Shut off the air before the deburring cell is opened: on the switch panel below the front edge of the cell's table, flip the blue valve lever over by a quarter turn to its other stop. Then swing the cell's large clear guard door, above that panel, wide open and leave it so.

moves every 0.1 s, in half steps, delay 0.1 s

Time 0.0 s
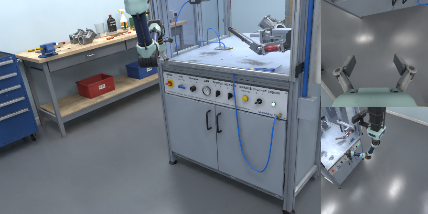C523 R487615683502599516561511422096e475585603

hold
R500502500
R500508500e500508500
R500516500e500516500
R500522500e500524500
R500528500e500530500
R500538500e500538500
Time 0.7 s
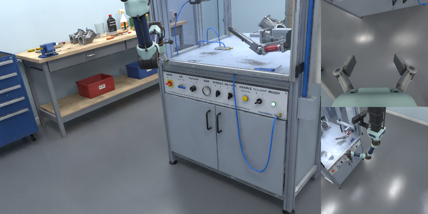C523 R487618683502599516561511422096e475588603

R500544500e500542500
R500550500e500544498
R500554500e500546496
R500546500e500544498
R500542500e500542500
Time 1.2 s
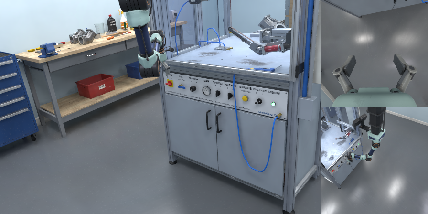C523 R487631683502599516561511422096e475599602

R500542500e500542500
R500546500e500544500
R500544500e500544500
R500540500e500544500
R500542500e500544500
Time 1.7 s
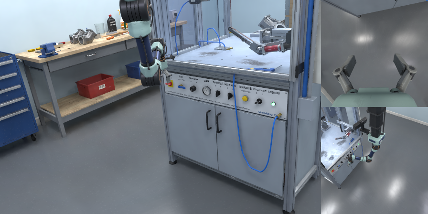C523 R487642683502599516561511422096e475610602

R500542500e500544500
R500544500e500544500
R500544500e500544500
R500542500e500544500
R500542500e500542500
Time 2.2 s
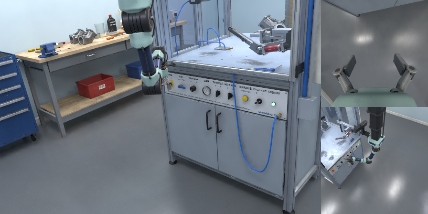C523 R487653683502599516561511422096e475621602

R500544500e500544500
R500544500e500542500
R500542500e500542500
R500542500e500542500
R500540500e500542500
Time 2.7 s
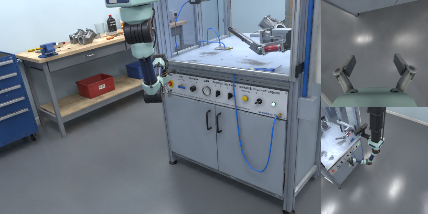C523 R487665683502599516561511422096e475632602

R500542500e500542500
R500542500e500542500
R500542500e500542500
R500542500e500542500
R500540500e500542500
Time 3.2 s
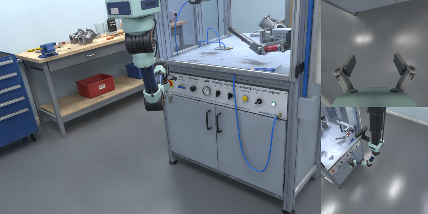C523 R487676683502599516561511422096e475643602

R500542500e500542500
R500542500e500542500
R500540500e500542500
R500542500e500542500
R500540500e500542500
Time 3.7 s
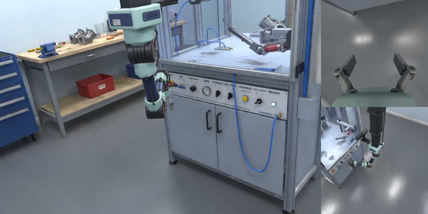C523 R487687683502599516561512422096e475655602

R500542500e500542500
R500542500e500542500
R500538500e500540502
R500530500e500540504
R500524500e500534504
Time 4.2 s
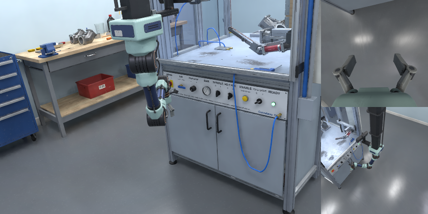C523 R487697683502599516561511422096e475665602

R500516500e500522502
R500508500
hold
hold
R500502500
hold
